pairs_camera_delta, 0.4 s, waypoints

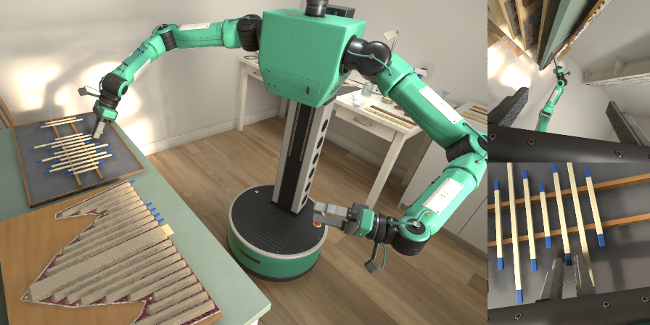R -580 -113 1109, -47 85 23, -61 -50 62, 16. L 189 127 718, -93 -20 30, -20 -40 -89, 110. Base. Camera 628, 8 -81 -57

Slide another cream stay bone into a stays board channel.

R: position x=+0 y=+7 z=+5 rotation rx=-0.1 ry=+0.0 rz=+0.0 | L: position x=+0 y=+0 z=+0 rotation rx=+0.0 ry=+0.0 rz=+0.0 | base forward=+0 left=+0 turn_left=+0.0
